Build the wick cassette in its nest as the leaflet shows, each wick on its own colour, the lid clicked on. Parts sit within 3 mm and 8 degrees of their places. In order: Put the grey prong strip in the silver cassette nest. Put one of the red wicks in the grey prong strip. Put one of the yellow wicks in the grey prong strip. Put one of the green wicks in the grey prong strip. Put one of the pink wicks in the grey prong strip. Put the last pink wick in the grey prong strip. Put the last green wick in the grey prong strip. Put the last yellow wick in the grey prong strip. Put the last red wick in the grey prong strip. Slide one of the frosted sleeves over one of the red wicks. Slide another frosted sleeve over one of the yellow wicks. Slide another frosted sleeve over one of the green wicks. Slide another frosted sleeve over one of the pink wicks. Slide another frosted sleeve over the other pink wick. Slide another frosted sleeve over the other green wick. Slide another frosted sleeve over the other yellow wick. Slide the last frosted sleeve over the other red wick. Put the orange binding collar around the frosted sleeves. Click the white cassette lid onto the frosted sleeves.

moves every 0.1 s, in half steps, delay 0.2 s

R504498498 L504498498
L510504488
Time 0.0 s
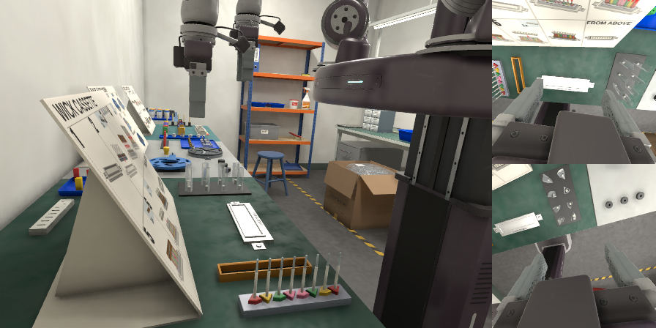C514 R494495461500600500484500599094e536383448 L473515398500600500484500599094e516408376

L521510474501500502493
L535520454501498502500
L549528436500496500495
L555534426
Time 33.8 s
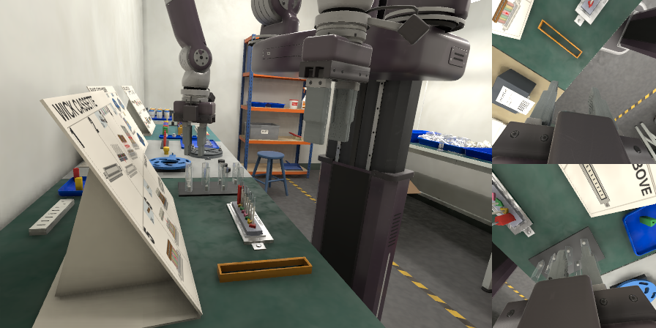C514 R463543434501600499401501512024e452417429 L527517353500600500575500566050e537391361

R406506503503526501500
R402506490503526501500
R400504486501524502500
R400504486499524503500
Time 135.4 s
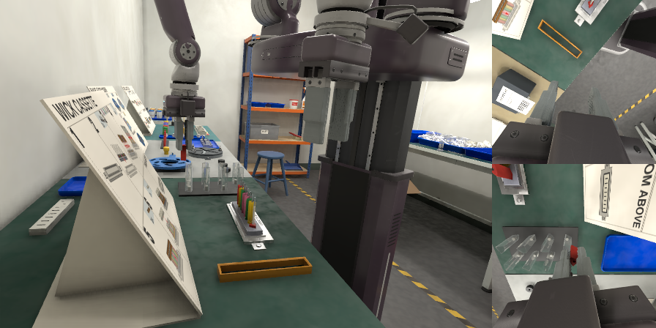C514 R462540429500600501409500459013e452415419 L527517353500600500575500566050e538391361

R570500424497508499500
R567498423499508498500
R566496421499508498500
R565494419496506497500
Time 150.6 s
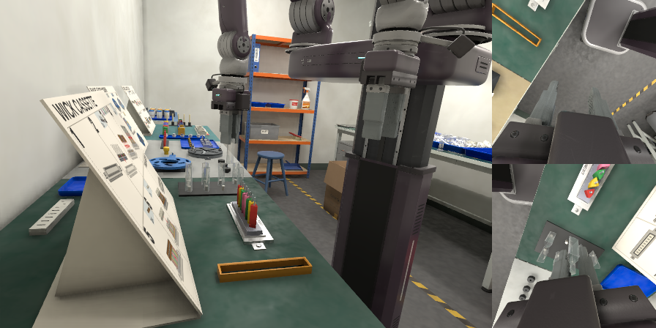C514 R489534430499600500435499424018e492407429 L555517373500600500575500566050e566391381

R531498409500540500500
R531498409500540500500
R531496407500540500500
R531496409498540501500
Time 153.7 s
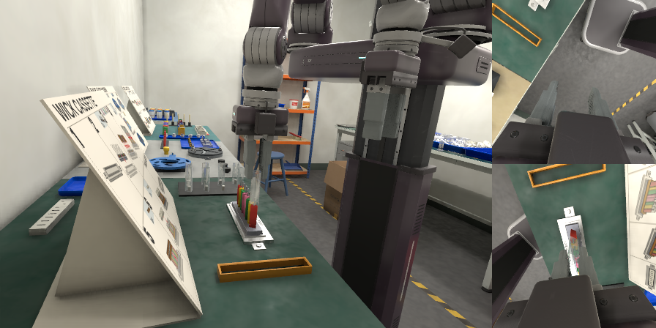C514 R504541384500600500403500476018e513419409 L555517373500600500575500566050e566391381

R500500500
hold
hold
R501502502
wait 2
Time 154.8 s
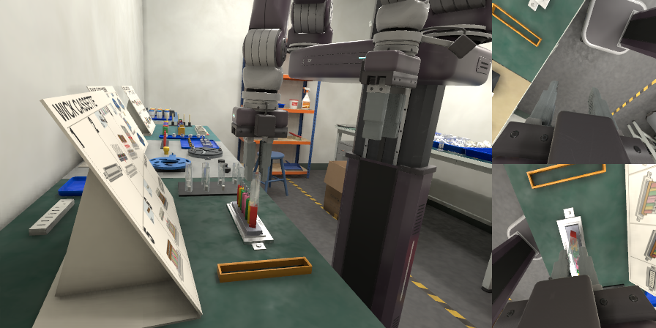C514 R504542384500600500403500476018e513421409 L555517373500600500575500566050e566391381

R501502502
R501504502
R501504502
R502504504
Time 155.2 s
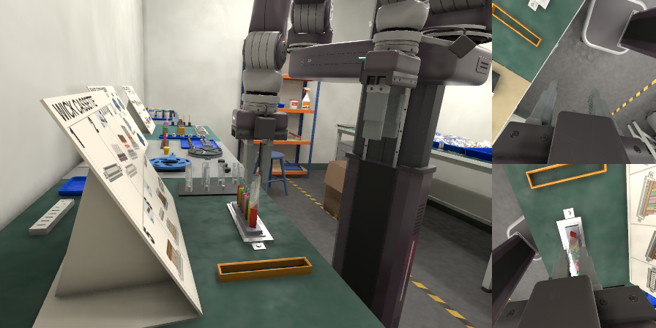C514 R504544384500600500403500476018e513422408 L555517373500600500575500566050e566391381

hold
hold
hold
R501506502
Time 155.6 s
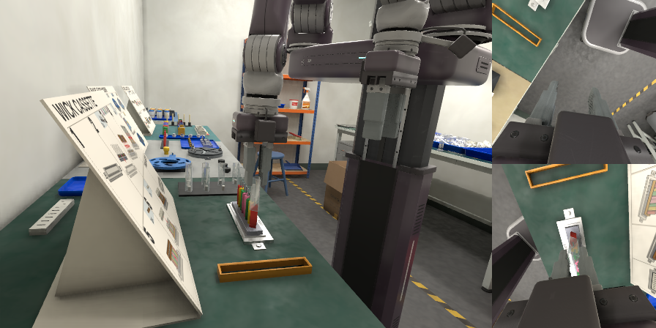C514 R504544384500600500403500476018e513422408 L555517373500600500575500566050e566391381

R501512502
R502516504
R502516504
R502516504
R501516502
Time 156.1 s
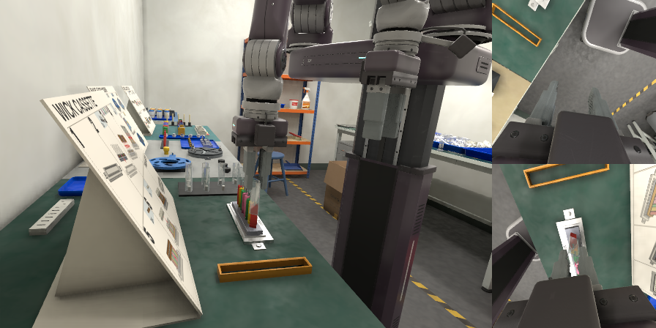C514 R504547384500600500403500476018e513425407 L555517373500600500575500566050e566391381

R501516502
R502514504
R500512504
R499508503
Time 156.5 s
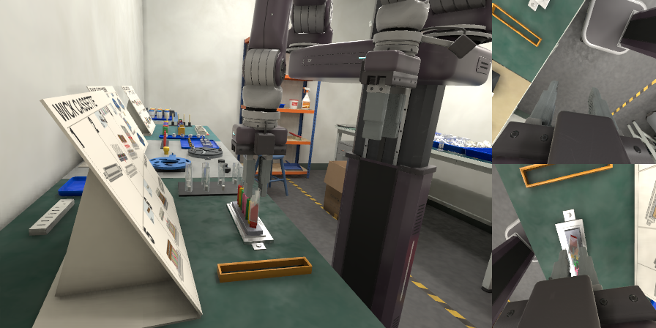C514 R504551384500600500403500476018e512429407 L555517373500600500575500566050e566391381

R501506502
R501506502
R501504502
R501504502
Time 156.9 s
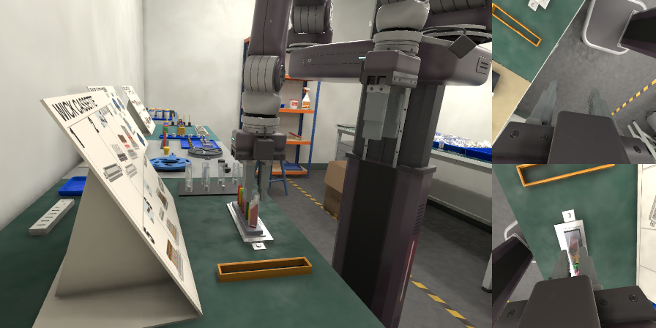C514 R504553384500600500403500476018e512430406 L555517373500600500575500566050e566391381

hold
hold
R501502502
R501504502500500500507
hold
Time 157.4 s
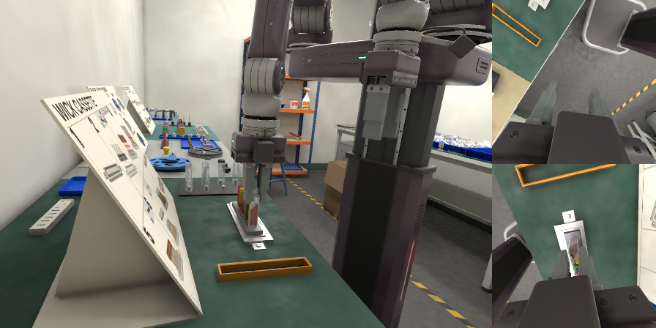C514 R504554384500600500403500476018e512431406 L555517373500600500575500566050e565391381

hold
hold
hold
hold
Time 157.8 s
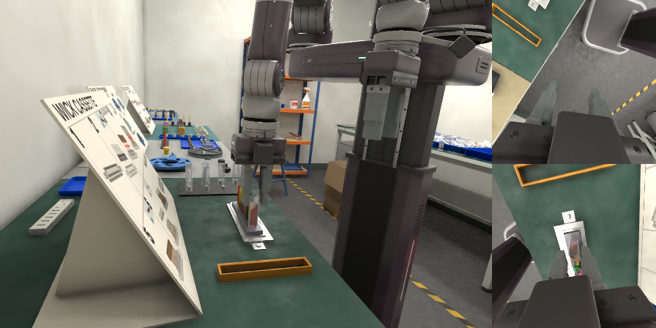C514 R504555384500600500403500476025e512431406 L555517373500600500575500566050e566391381

R499490503
R499482503
R501472502
R502466508500500500503
R492460539500508500500
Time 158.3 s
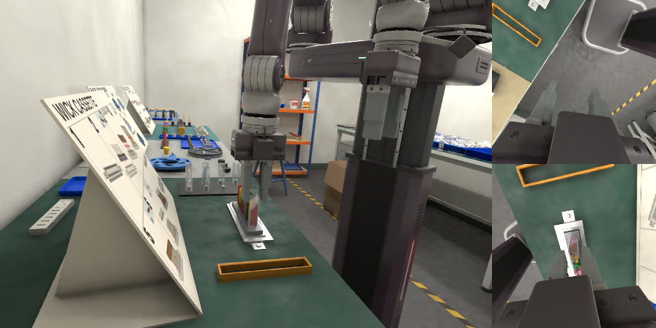C514 R504551384500600500403500476025e512428407 L555517373500600500575500566050e566391381

R483464575500516500500
R482478595500520500500
R484496605500524500500
R487504606500526500500
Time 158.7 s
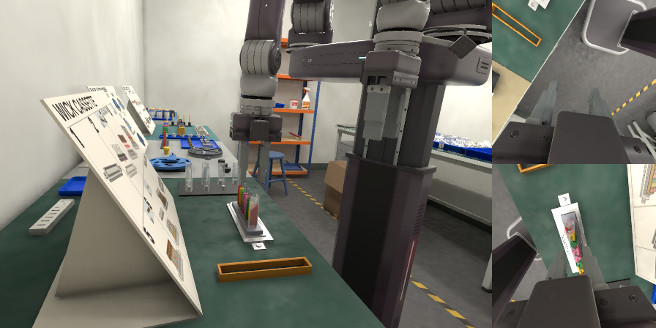C514 R501545397499600499401499485028e508419412 L555517373500600500575500566050e566391381

R491504605502526499500
R493502604502524499500
R493500605500524500500
R493500610501526502500
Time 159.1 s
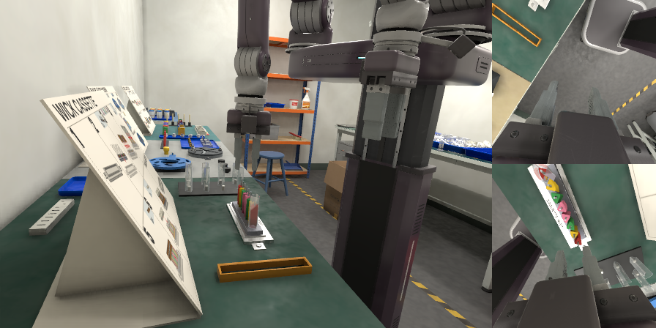C514 R498545419500600499400500504028e498418419 L555517373500600500575500566050e565391381

R492502613503524501500
R493506604503522501500
R493510586500520500500
R497516557501514502500
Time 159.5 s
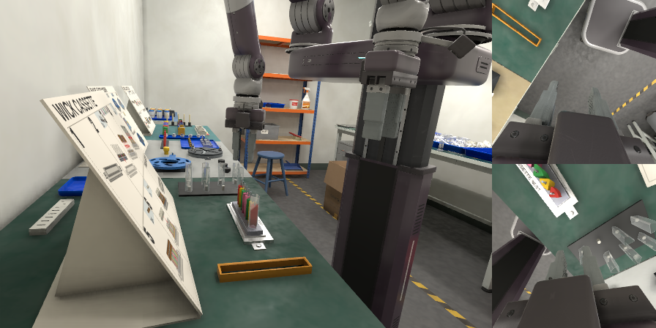C514 R497546439500600500402500519028e488420428 L555517373500600500575500566050e566391381

R500522531503506501500
R502520513
R502512504
hold
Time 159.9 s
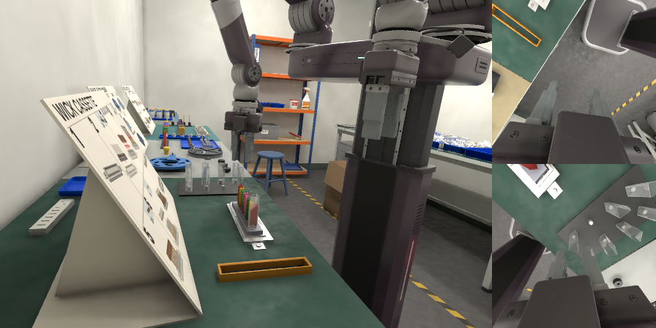C514 R496550449500600500404500527028e478426438 L555517373500600500575500566050e565391381

R501500502
hold
hold
R500504500
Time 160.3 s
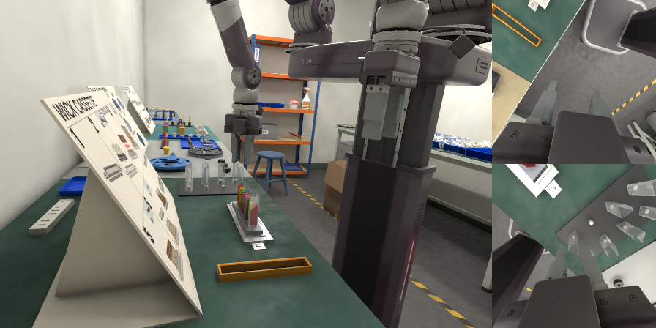C514 R496551449500600500404500527028e478427437 L555517373500600500575500566050e566391381

R501510497
R501516497
R502518499
R502518504
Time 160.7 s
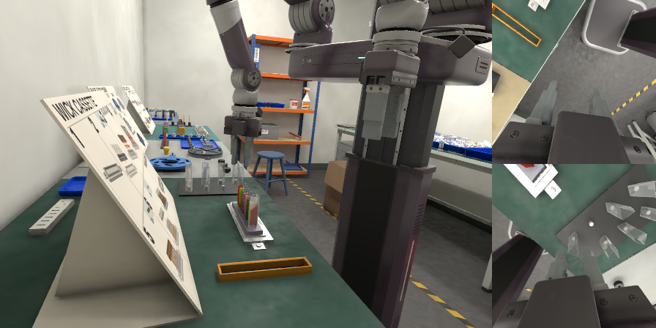C514 R496553449500600500404500527028e478429437 L555517373500600500575500566050e565391381

R502516504
R503512501
R503506501
R503502501
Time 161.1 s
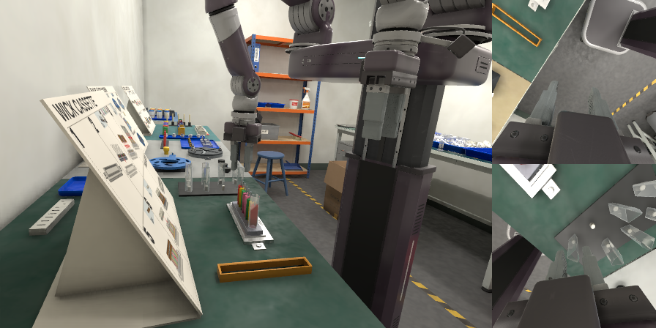C514 R496557449500600500404500527028e478433436 L555517373500600500575500566050e566391381

hold
R500500500
hold
R501498502500502500497
hold
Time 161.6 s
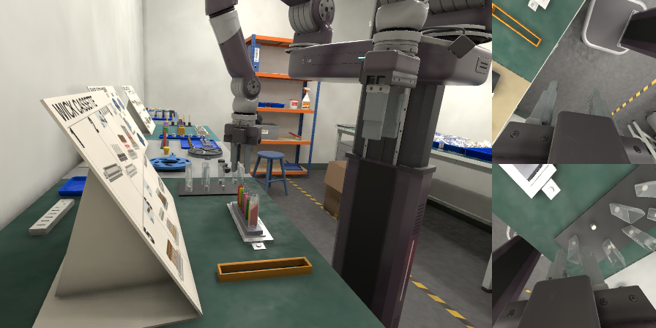C514 R496557449500600500404500527028e478434436 L555517373500600500575500566050e566391381

R503498501498500501497
hold
R501500502500500500497
hold
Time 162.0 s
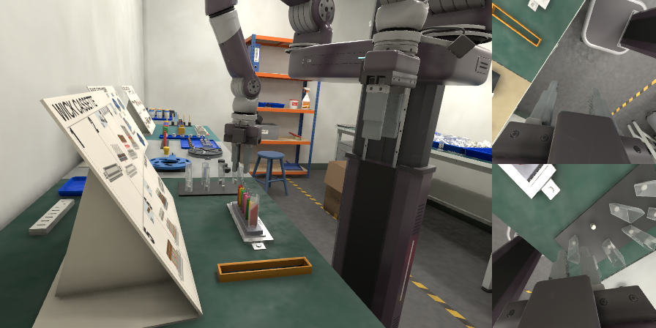C514 R496557449500600499404500528022e478434437 L555517373500600500575500566050e566391381

R500498500500500500497
R502498499
R503498501500500500497
hold
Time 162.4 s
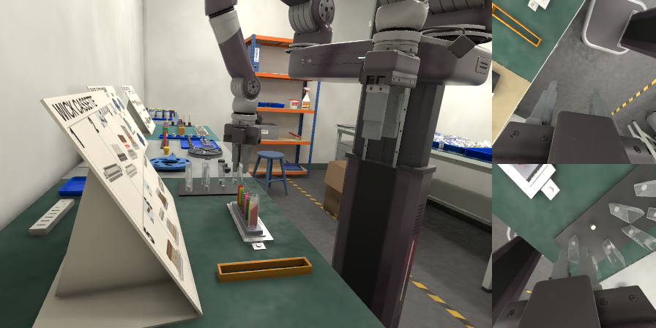C514 R496557449500600500404500528018e478434437 L555517373500600500575500566050e566391381

hold
R500490500
R502478499
R502462499
R502448499500496500500
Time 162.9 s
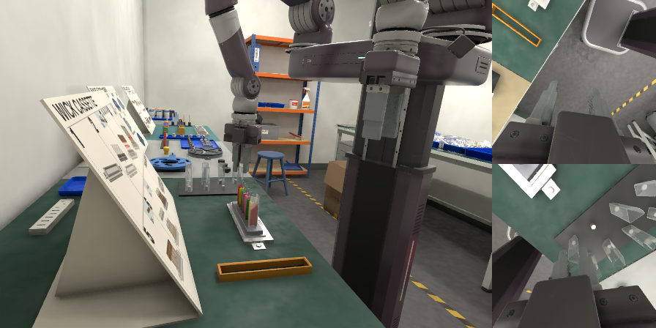C514 R496557449500600500404500528018e478433437 L555517373500600500575500566050e566391381

R501426502500492500500
R502414499500490500500
R505428469500486500500
R510452433500480500500
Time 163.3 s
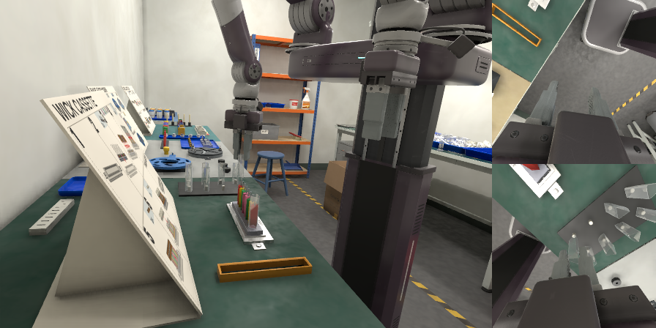C514 R496543449500600500403500524018e481416439 L555517373500600500575500566050e565391381

R512474410502476499500
R513486403500476500500
R512492401499476498500
R508494403499476498500
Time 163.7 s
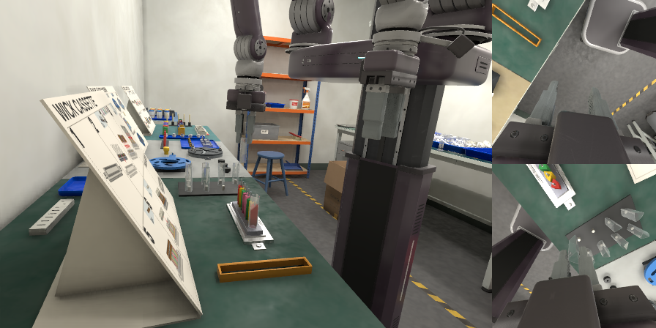C514 R497534435499600500400499510018e495407428 L555517373500600500575500566050e566391381

R507496405500476500500
R509500404498476501500
R510502406498476501500
R511502408498476501500
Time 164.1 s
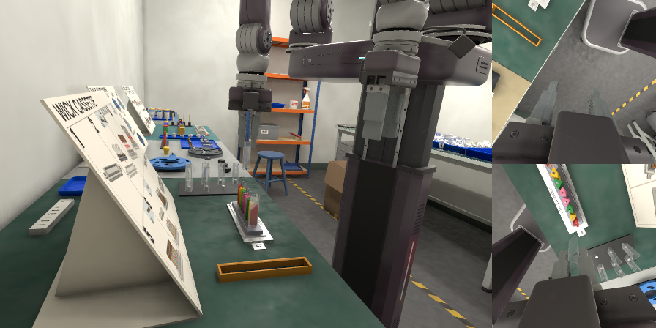C514 R499533414500600500400500493018e505407420 L555517373500600500575500566050e566391381

R513502418500480500500
R511504430499486498500
R509506449497492499500
R508508467
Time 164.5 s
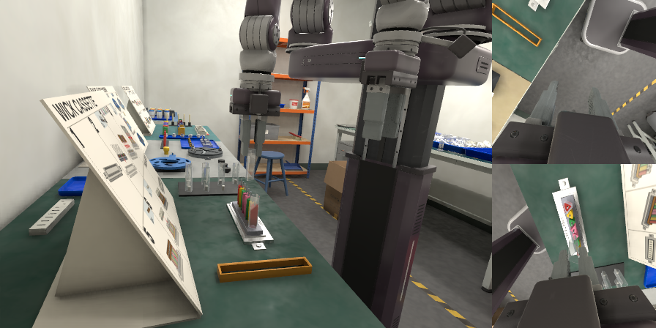C514 R502534395500600501403500477018e511411414 L555517373500600500575500566050e566391381

R506510484
R503510496
hold
R501500502500500500497
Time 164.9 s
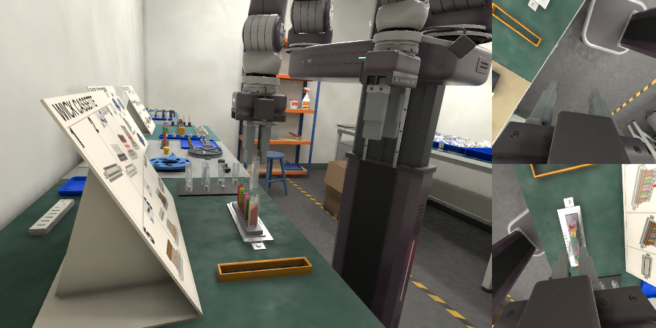C514 R503536389500600500403500475018e512414412 L555517373500600500575500566050e566391381

hold
hold
hold
hold
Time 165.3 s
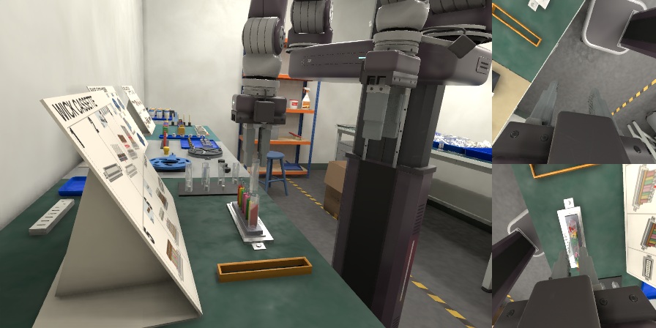C514 R503537389500600500403500475018e512414412 L555517373500600500575500566050e566391381

R499504503
R499508503
R501512502
R501512502
R503512501
R503510501
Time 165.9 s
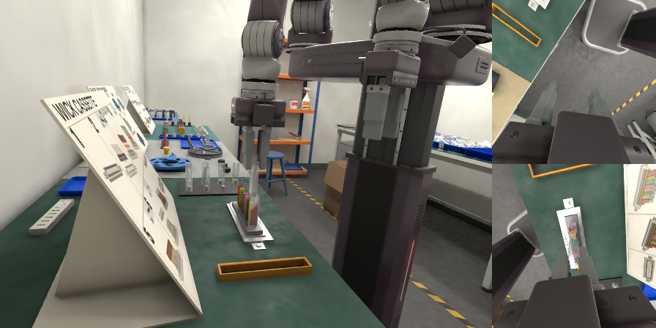C514 R503538389500600500403500475018e512416412 L555517373500600500575500566050e566391381

R501508502
R501506502
hold
R501500502
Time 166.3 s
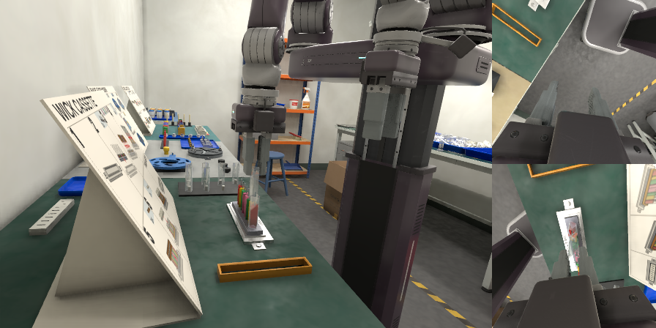C514 R503541389500600500403500475018e512418411 L555517373500600500575500566050e566391381

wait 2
R501500502
R499504503
R499506503
R499504503
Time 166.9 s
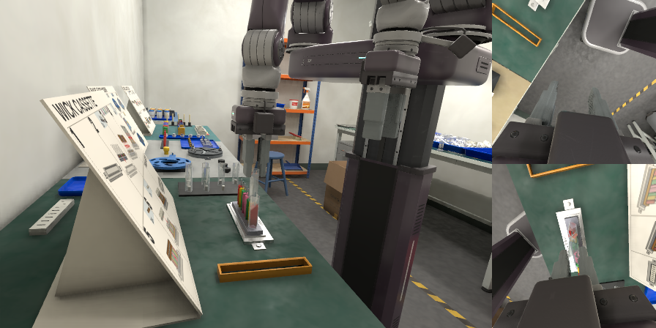C514 R503542389500600500403500475018e512419411 L555517373500600500575500566050e566391381

R499504503
R499508503
R499516503
R499522503
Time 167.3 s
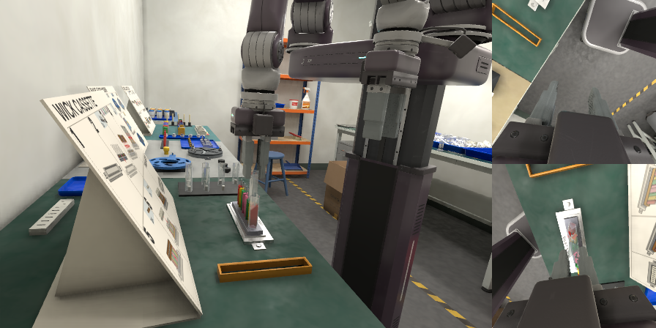C514 R503542389500600500403500475018e511420410 L555517373500600500575500566050e565391381

R499524503
R499522503
R500522504498500501497
R500530504
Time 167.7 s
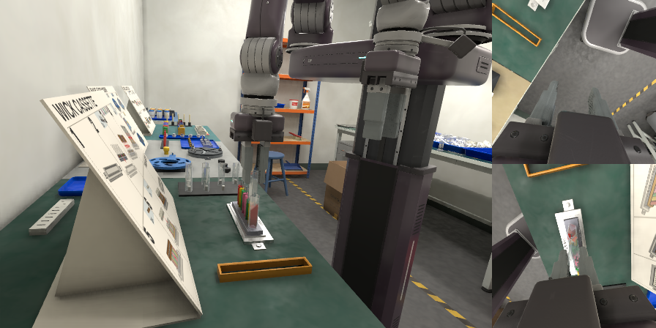C514 R503545388500600500403500475018e511422410 L555517373500600500575500566050e565391381

R499538503
R497540504
R497516499500500500497
R499506503
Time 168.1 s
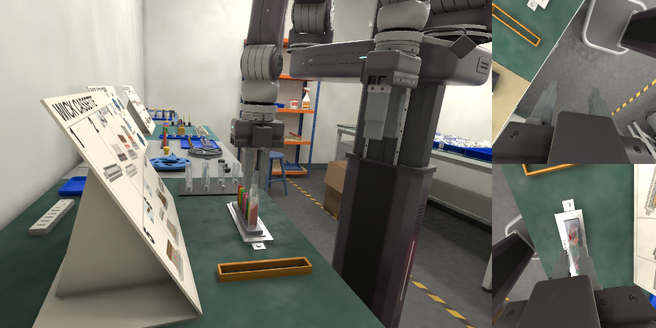C514 R503551389500600500403500475017e510427409 L555517373500600500575500566050e566391381

R502506504
R502506504499500503500
R501506502
R499506503
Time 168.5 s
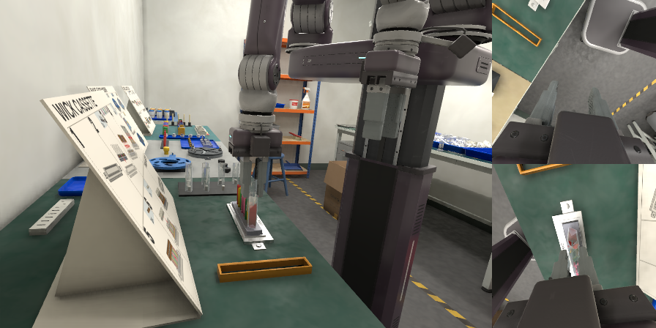C514 R503553389500600500403500475018e510429408 L555517373500600500575500566050e566391381

R499504503
hold
hold
R502502504
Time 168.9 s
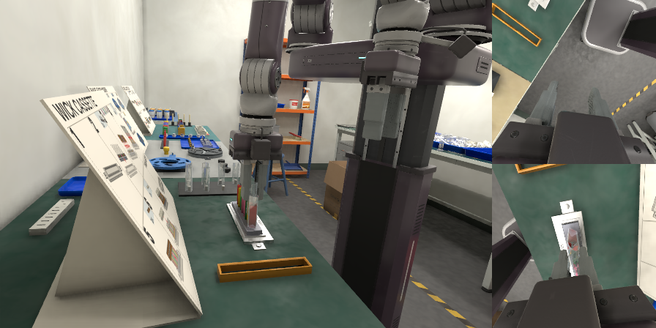C514 R503554389500600500403500475018e510430408 L555517373500600500575500566050e566391381

hold
R501504502
R501504502
hold
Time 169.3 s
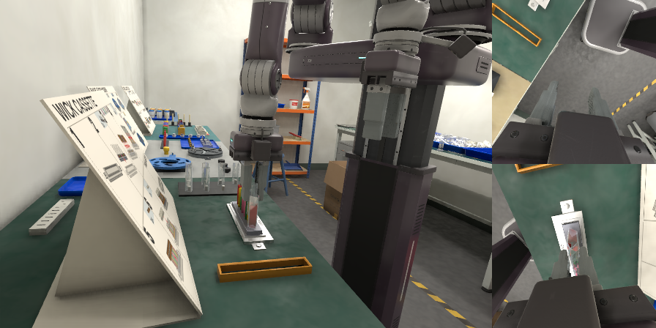C514 R503554389500600500403500475018e511430408 L555517373500600500575500566050e566391381

hold
hold
R501500502500500500515
R501500502500500500505
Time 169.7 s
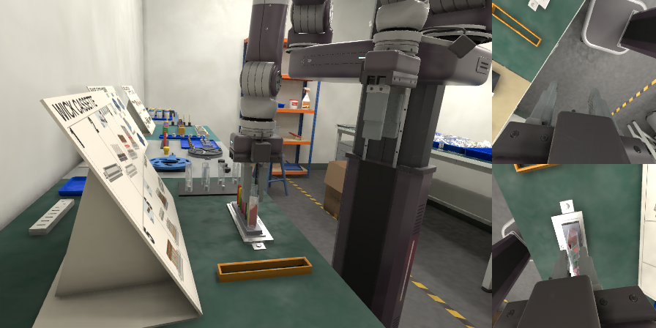C514 R503555389499600500403499475018e511431408 L555517373500600500575500566050e566391381

R501498502500500500497
hold
R499498503500500500497
hold
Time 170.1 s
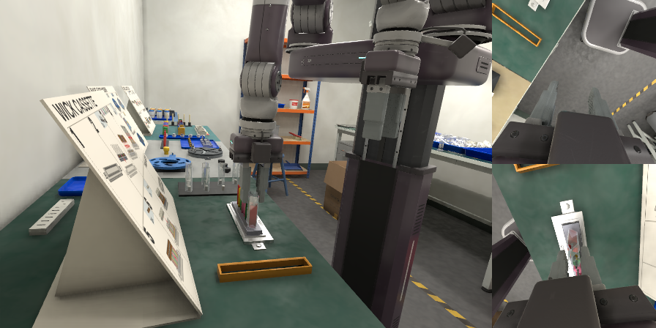C514 R503555389500600500403500475026e511431408 L555517373500600500575500566050e566391381

hold
hold
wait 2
R501492502500500500504
R501482502
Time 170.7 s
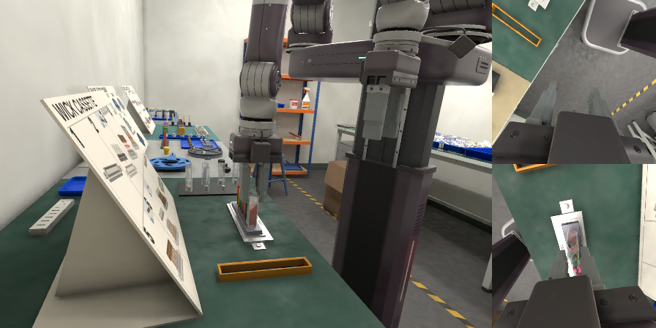C514 R503555389500600500403500475023e510431408 L555517373500600500575500566050e566391381

R501472502
R501466506500502500500
R492462530500514500500
R482462560500528500500
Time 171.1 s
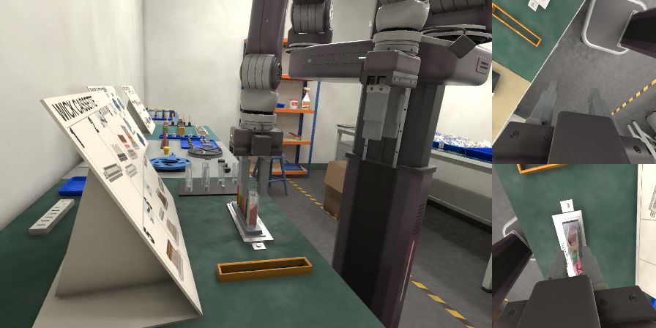C514 R503550389500600500403500476027e511426409 L555517373500600500575500566050e566391381

R479474575500534500504
R478490579500536500500
R478498578500538500500
R479500575500538500497
